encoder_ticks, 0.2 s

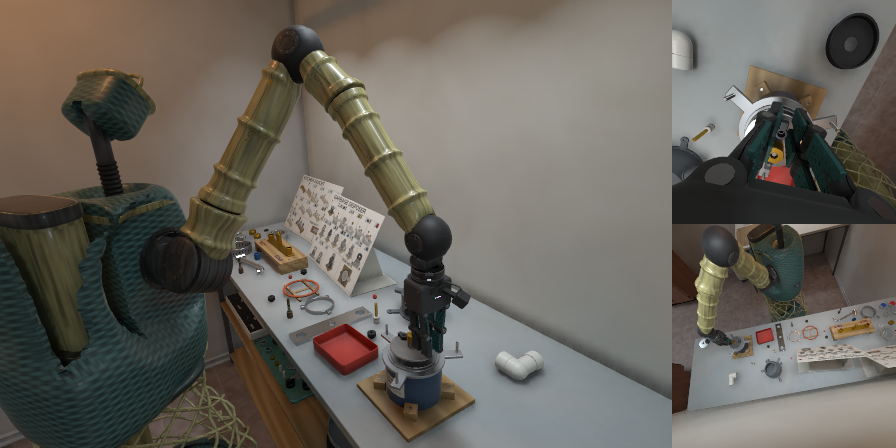R joints 154 17 -80 125 37 -39 11, 193 -726 169, 0 0 -100, -86 52 0, 16. Torso joints 530. Base. Camera -473 -921 667, 82 48 -32, 49 -87 -7
3804,2245,1133,3474,2468,1600,2171,16,530,0,0,2048

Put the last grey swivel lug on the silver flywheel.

3805,2257,1142,3476,2473,1616,2168,11,530,0,0,2048
